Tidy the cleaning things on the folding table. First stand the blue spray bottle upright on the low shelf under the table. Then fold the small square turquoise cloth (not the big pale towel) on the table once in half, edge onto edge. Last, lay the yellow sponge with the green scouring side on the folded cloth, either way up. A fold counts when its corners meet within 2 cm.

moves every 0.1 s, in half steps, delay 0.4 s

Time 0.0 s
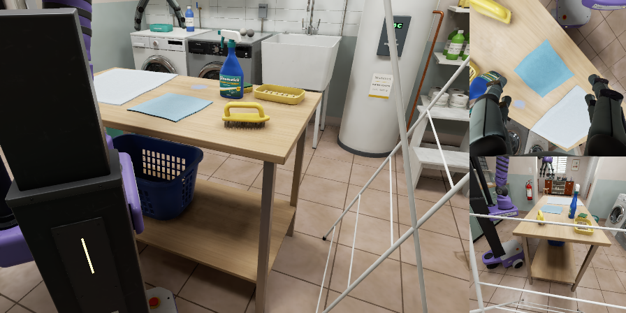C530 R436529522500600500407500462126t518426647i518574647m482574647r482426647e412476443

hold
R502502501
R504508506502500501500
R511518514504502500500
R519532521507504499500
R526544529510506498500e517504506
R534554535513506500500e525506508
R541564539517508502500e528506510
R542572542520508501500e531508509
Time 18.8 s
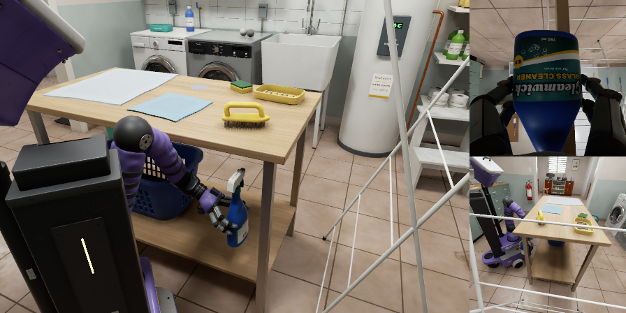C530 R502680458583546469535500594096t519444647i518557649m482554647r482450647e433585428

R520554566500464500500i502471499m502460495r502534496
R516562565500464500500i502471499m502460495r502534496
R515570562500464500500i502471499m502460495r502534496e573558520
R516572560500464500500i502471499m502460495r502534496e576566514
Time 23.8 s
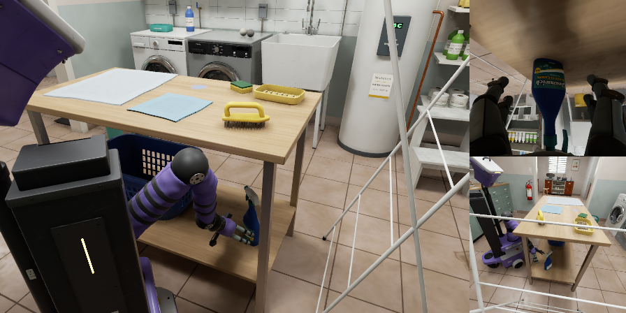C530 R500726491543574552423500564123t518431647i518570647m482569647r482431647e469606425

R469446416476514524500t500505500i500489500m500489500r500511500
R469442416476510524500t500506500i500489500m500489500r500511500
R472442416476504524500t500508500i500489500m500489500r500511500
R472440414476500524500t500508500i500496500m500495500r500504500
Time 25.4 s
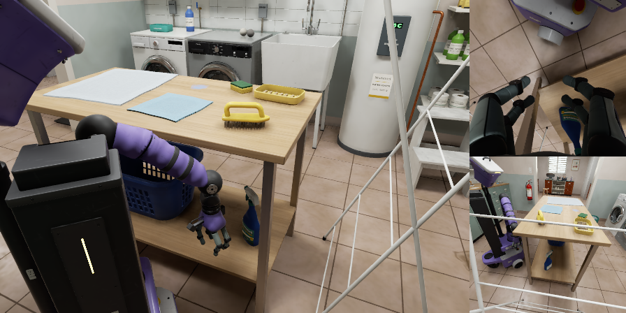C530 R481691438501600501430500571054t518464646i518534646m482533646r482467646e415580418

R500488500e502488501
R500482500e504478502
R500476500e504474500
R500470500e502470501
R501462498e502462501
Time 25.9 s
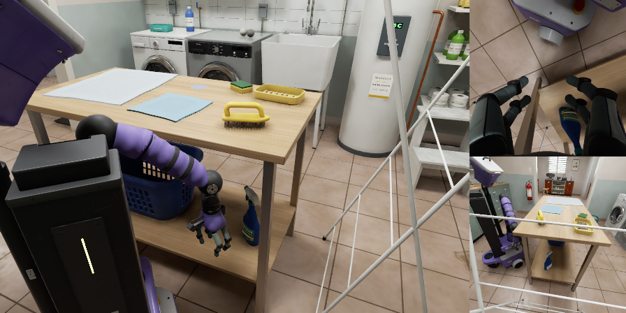C530 R481691438501600501430500571059t518462646i518537646m482538647r482462647e415580418

R499458502e500458500
R500452500e498458499
R500446500e494458499
R500450500e496458500
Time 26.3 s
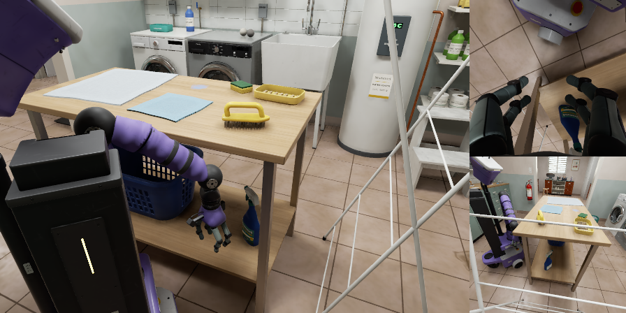C530 R481685438501600501430500571060t518462646i518538646m482538647r482462647e415574418

R500458500e500460500
R500462500e502460501
R500462500e502460501
R500460500e502460501
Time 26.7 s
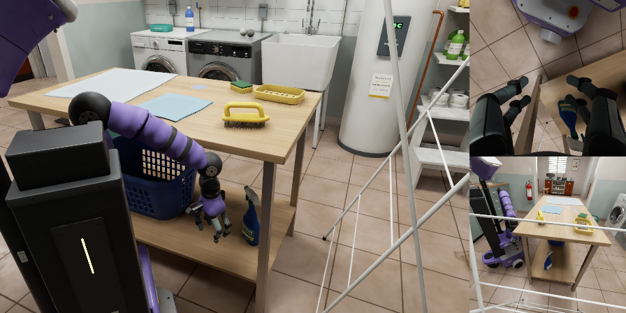C530 R481674438501600501430500571060t518462646i518538646m482538647r482462647e414565418

R500458500e500460500
R500460500e500460500
R500460500e500460500
R500460500e502460501
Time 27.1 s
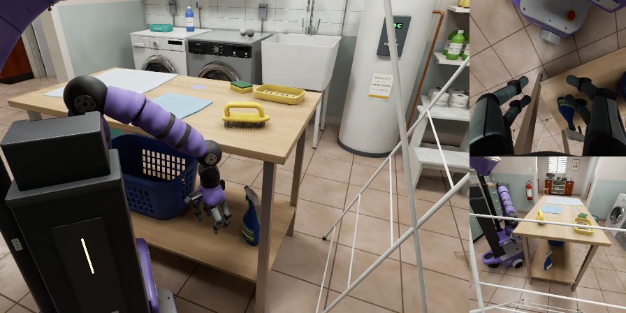C530 R481665438501600501430500571060t518462646i518538646m482538647r482462647e414556418

R500458500e500460500
R500458500e500460500
R500460500e502460501
R500462500e503460499
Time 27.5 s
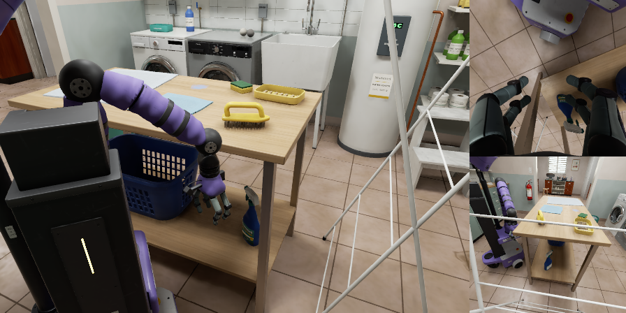C530 R481656438501600501430500571060t518462646i518538646m482538647r482462647e414547418

R500460500e500460500
R501458498e500460500
R500460500e502460501
R500458500e500460500
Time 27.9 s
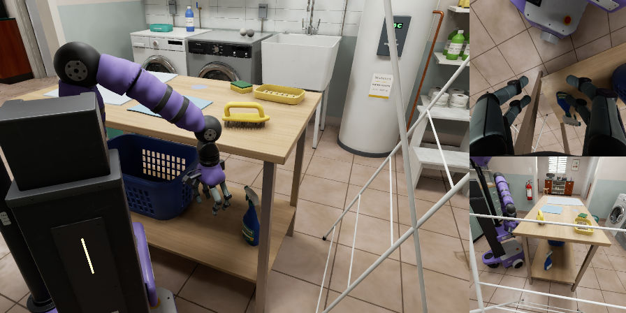C530 R481648438501600501430500571060t518462646i518538646m482538647r482462647e414538418

R500460500e500460500
R500462500e502460501
R500460500e502460501
R500460500e502460501
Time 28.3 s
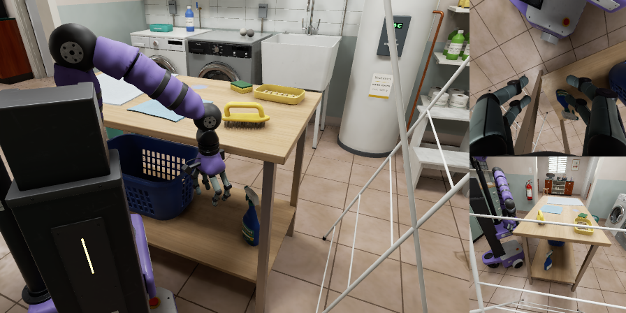C530 R481638438501600501430500571060t518462646i518538646m482538647r482462647e414529418

R500460500e502460501
R500460500e500460500
R500460500e500460500
R500458500e500460500
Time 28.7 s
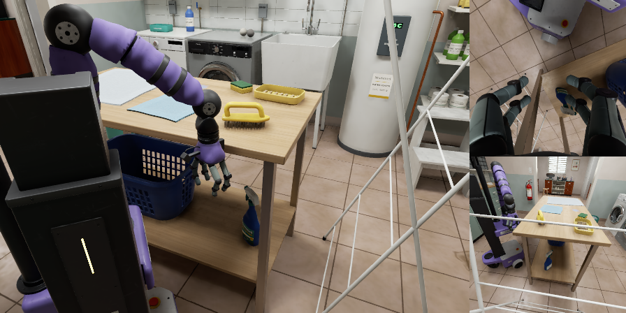C530 R481629438501600501430500571060t518462646i518538646m482538647r482462647e414520418

R500460500e500460500
R500460500e500460500
R500460500e502460501
R500458500e500460500
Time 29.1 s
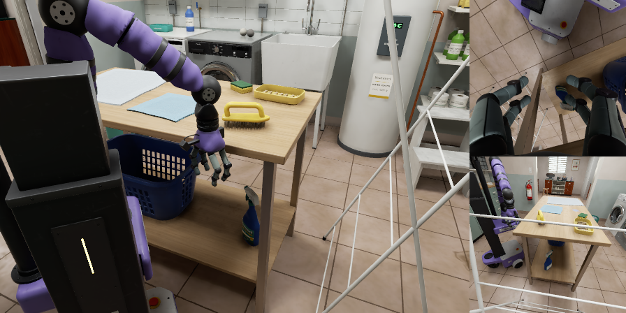C530 R481620438501600501430500571060t518462646i518538646m482538647r482462647e414511418

R500460500e500460500
R500460500e500460500
R500462500e503460499
R500466500e506460501
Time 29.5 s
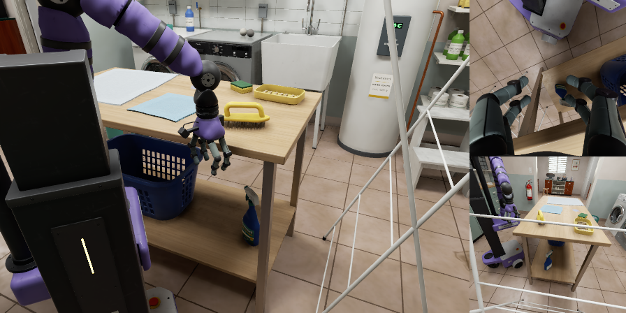C530 R481611438501600501430500571060t518462646i518538646m482538647r482462647e414501418

R501474498e509464500
R500482500e504476500
R500488500e500488500
hold
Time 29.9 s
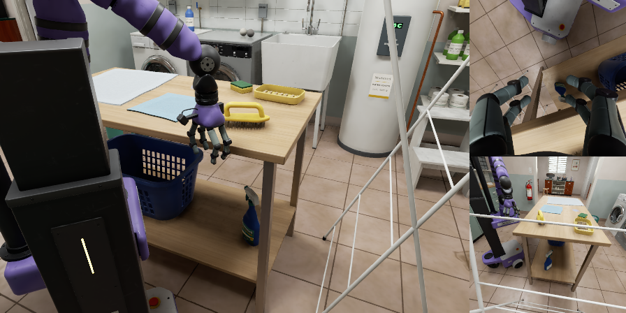C530 R481602438501600501430500571060t518462646i518538646m482538647r482462647e414492418

R500496500
hold
hold
hold
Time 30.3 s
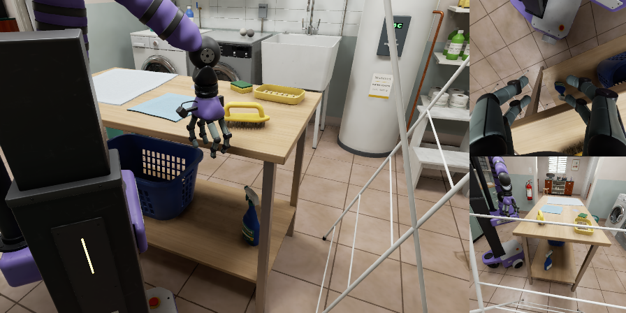C530 R481598438501600501430500571060t518462646i518538646m482538647r482462647e415487418

R496496512
R493494528500498500500
R486490549500496500500
R480486569500494500500
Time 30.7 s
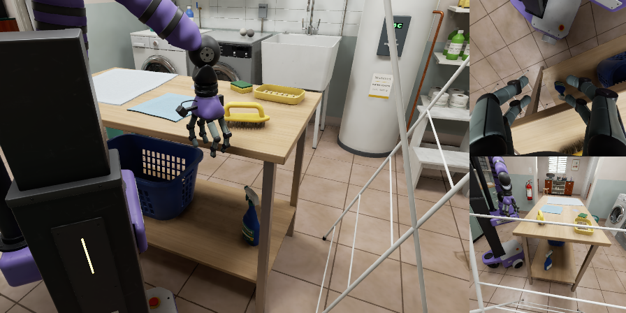C530 R481597438501600501430500571060t518462646i518538646m482538647r482462647e415487418

R474484586499492502500
R472482598499490502500
R470480602500490500500
R469480603500492500500
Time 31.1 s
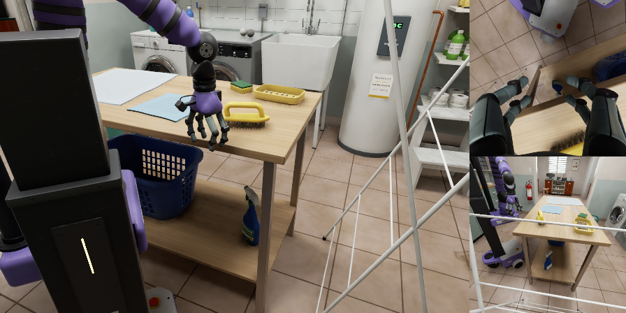C530 R479596446501600501428500570060t518462646i518538646m482538647r482462647e414487419

R469480603502492501500
R471482604502490501500
R470480602500490500500
R470480602500492500500
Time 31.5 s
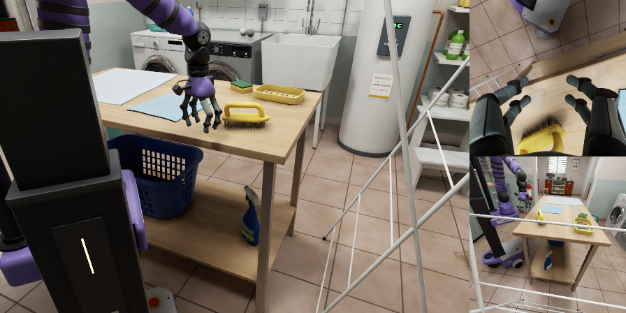C530 R472592468501600500424501565060t518462646i518538646m482538647r482462647e415487422

R469482603502492501500e539514538
R469482603502490501500
R470480602502490501500
R468482601500492500500
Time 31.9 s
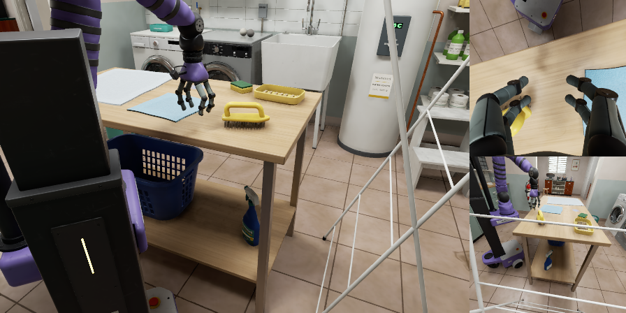C530 R465588491500600499419501559060t518462646i518538646m482538647r482462647e421489429

R472484589500492500500
R477486576502492501500
R483488554
R492494534500498500500
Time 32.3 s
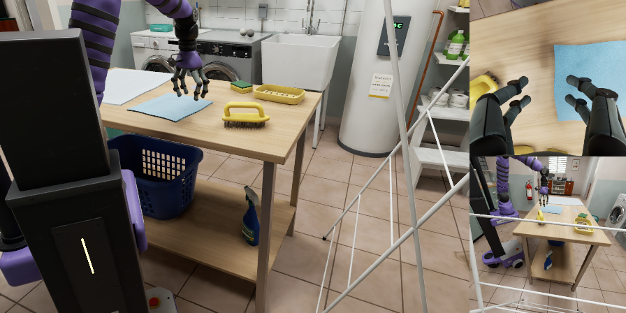C530 R458583514500600500415500553060t518462646i518538646m482538647r482462647e429492439

R497496514
R498498504
hold
hold
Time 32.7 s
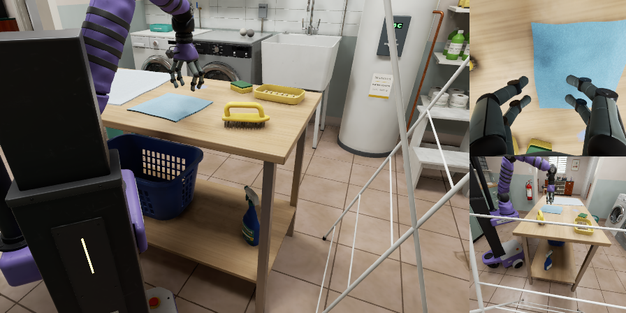C530 R454581529500600500413500550060t518462646i518538646m482538647r482462647e433498450

R501508498
R504520497
R506538496
R509550496
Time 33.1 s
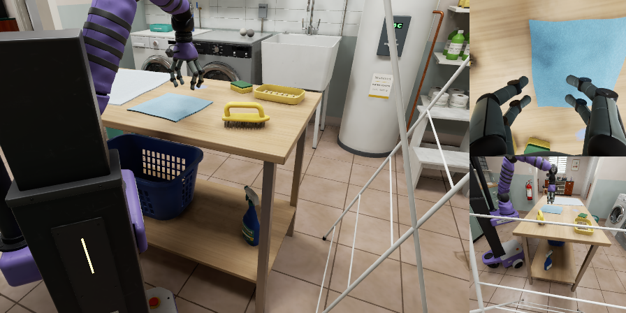C530 R453581530500600499413500549060t518462646i518538646m482538647r482462647e434498452

R509558496
R509560496
R506550496
R503538499
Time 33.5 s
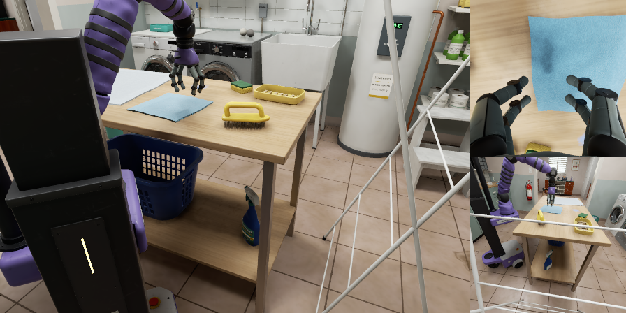C530 R454587529500600499413500549060t518462646i518538646m482538647r482462647e434499453

R502528501
R500520500
R501512498
R501508498500502500500
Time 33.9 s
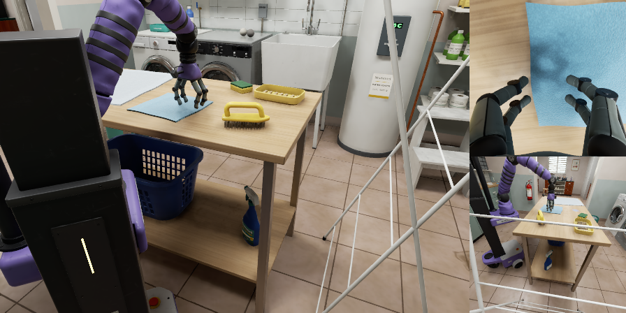C530 R456599529500600499413500549060t518462646i518538646m482538647r482462647e437502455

hold
Ri500501501
hold
hold
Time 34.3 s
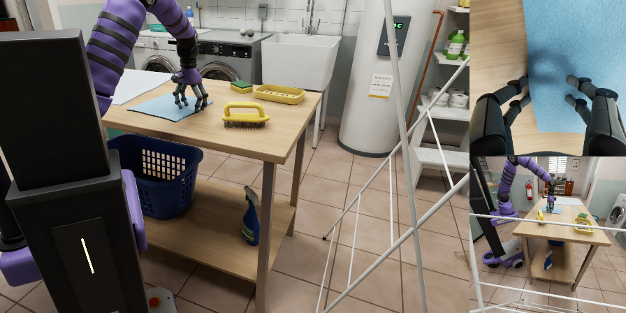C530 R456602529500600500413500550060t518462646i518538646m482538646r482462647e438503457

Rt500502500i500498500m500497500r500503500
Rt500507499i500491499m500490499r500510499
Rt500511498i500484497m500484498r500516497
Rt500512498i500481497m500482497r500517496
Rt500510499i500485498m500485498r500513498
R501502498i500493500m500493500r500505500
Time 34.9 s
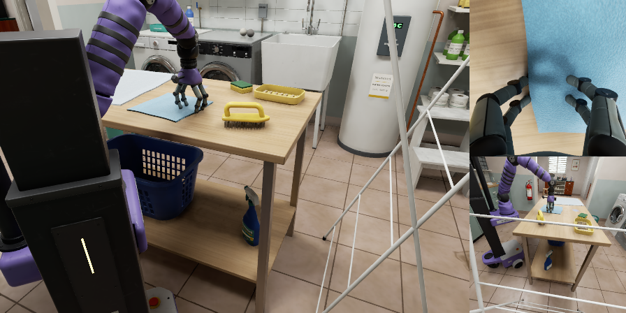C530 R456602529499600500413499550060t518462646i518538646m482538646r482462647e439503456

Rt500503501i500498501r500501501
Rm500500502
Rt500500501i500501501m500501501r500499501
Rt500498501i500503502m500503502r500496502
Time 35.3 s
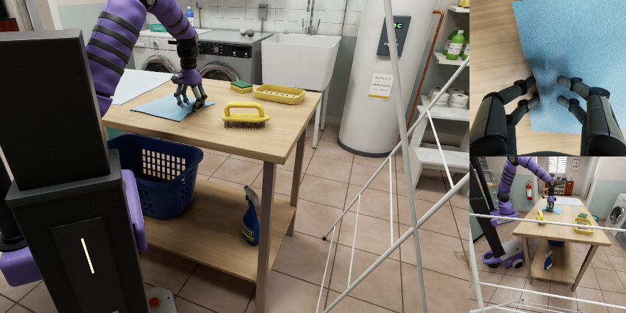C530 R456603529499600500414499550029t518476644i518521644m482521643r482480643e439503457

Rt500494501i500508502m500508502r500492502
Rt500491501i500511502m500511502r500489501
Ri500512502m500512502
Ri500511502m500512502
Ri500510502m500511502
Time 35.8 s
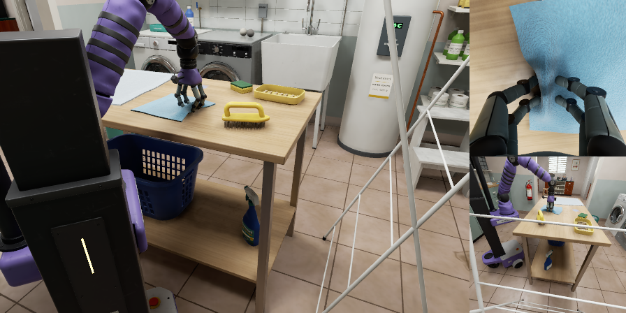C530 R456602529500600500414500550026t518477646i518520645m482520645r482479646e438503457

Ri500510502m500510502
Rt500502500i500504501m500503501r500502500
Rt500504499i500495499m500495499r500505499
Rt500509498i500487498m500487498r500512498
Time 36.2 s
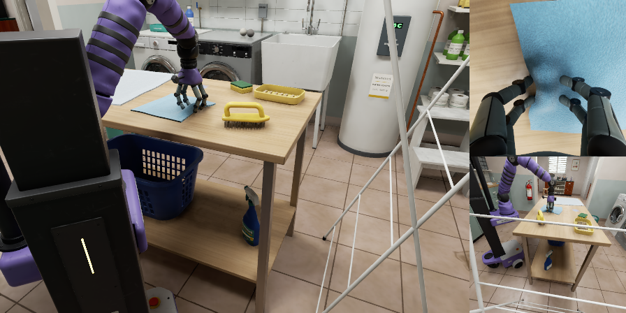C530 R456602529500600500414500550042t518469647i518528646m482528646r482469646e438503456

Rt500512497i500482496m500482496r500516496
Rt500508499i500487498m500487498r500511498
Rt500505499
Rt500502501i500498501m500499501r500501501
